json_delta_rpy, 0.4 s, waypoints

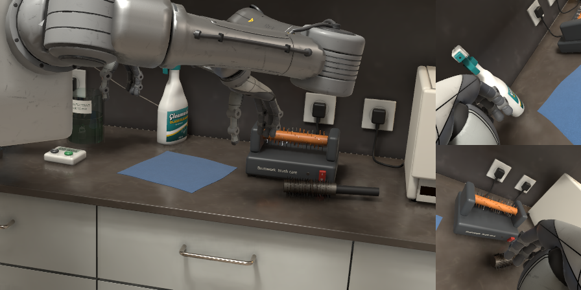R 590 60 1071, 2 0 -100, 98 18 2, 74, tips 11 6 134, 25 96 136, 6 96 135, -11 97 131. L 479 466 1076, 3 2 -100, -97 -24 -4, 73, tips 11 -6 134, 25 -95 136, 6 -96 135, -11 -97 131. Camera -291 -1160 1529, 52 79 -31, 84 -54 5

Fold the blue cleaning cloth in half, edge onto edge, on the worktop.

{"right": {"position": {"x": 14.4, "y": 97.5, "z": -40.0}, "rotation": {"roll": 0.7, "pitch": -2.0, "yaw": 9.3}, "grip": 0.59, "thumb": {"thumb_x": 0.2, "thumb_y": 6.0, "thumb_z": 0.0}, "index": {"index_x": 0.1, "index_y": -4.2, "index_z": 0.0}, "middle": {"middle_x": 0.0, "middle_y": -3.1, "middle_z": 0.0}, "ring": {"ring_x": 0.0, "ring_y": -4.1, "ring_z": 0.0}}, "left": {"position": {"x": 31.4, "y": -43.6, "z": -60.0}, "rotation": {"roll": 0.2, "pitch": -1.8, "yaw": 11.2}, "grip": 0.54, "thumb": {"thumb_x": 1.0, "thumb_y": -9.3, "thumb_z": 0.0}, "index": {"index_x": 0.0, "index_y": 6.1, "index_z": 0.0}, "middle": {"middle_x": 0.0, "middle_y": 4.5, "middle_z": 0.0}, "ring": {"ring_x": 0.0, "ring_y": 4.1, "ring_z": 0.0}}}
